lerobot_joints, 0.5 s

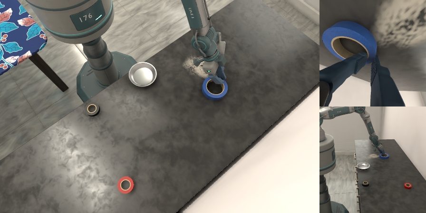R joints -27 76 80 -1 -8 1, 678 325 27, 47 24 -85, -45 89 0, 15. Torso joints 330. Camera 873 -189 904, -28 22 -93, 63 78 -1
{"j1.pos": -26.6, "j2.pos": 75.8, "j3.pos": 80.3, "j4.pos": -0.8, "j5.pos": -8.0, "j6.pos": 0.8, "grip.pos": 17, "t1.pos": 330.3}

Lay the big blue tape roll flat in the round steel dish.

{"j1.pos": -26.5, "j2.pos": 71.7, "j3.pos": 84.2, "j4.pos": -1.1, "j5.pos": -7.8, "j6.pos": 1.0, "grip.pos": 0, "t1.pos": 330.4}
